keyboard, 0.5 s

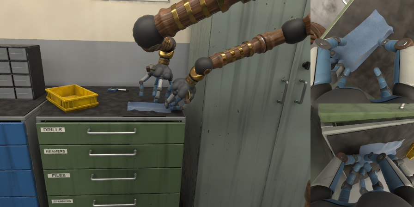R 90 367 1089, -47 80 38, -59 -60 53, 19, tips 0 -19 179, 20 0 179, 0 20 179, -19 0 179. L 9 338 1136, -21 97 -9, -98 -22 -5, 130, tips 0 75 179, 75 0 179, 0 -75 179, -74 0 179. Camera 1344, 1 31 95, 100 -3 0

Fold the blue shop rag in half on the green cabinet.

R> z10 thumb 0 -1 0 L> d2 f20 s12
